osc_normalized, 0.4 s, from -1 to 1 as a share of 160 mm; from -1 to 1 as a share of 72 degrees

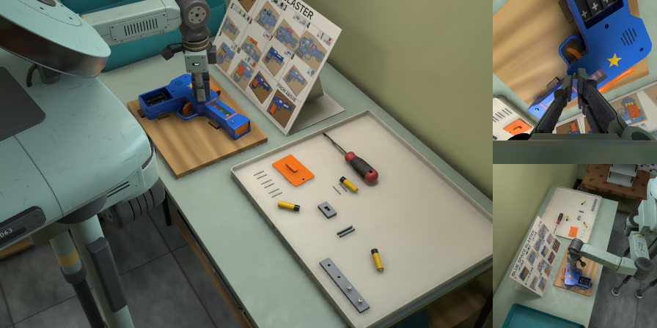R 586 273 85, 1 0 -100, 62 78 0, 8. Base. Camera -41 -734 1004, 43 56 -71, 78 -62 -3

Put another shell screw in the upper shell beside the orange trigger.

[0.004, 0.001, -0.022, 0.000, 0.000, 0.000, 1.00, 0.000, 0.000, 0.000]
